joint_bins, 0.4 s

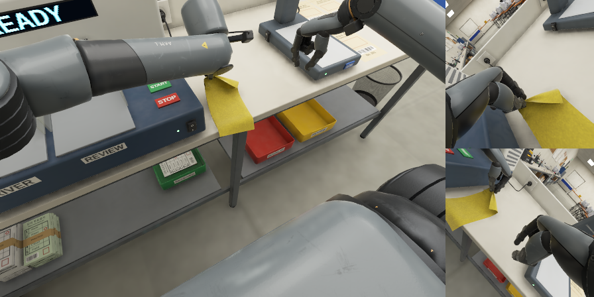R joints -25 78 35 118 87 -67 0, 469 -468 917, -1 0 -100, 97 26 -1, 4, tips 17 32 124, 25 61 125, 6 44 75, -13 40 67. L joints 102 5 -93 67 68 -58 77, 602 -254 874, 1 -1 -100, -95 30 -1, 0, tips 16 -39 124, 24 -52 125, 6 -49 124, -14 -43 56. Torso joints 531. Head -28 56. Camera 113 -34 1273, 49 -26 -83, -47 -88 0

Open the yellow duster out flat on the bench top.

128 128 128 128 128 128 128 10 128 128 128 128 128 128 128 128 128 128 128 128 141 135 135 134 141 120 123 1 128 128 128 128 128 128 128 128 128 128 128 128 128 128 128
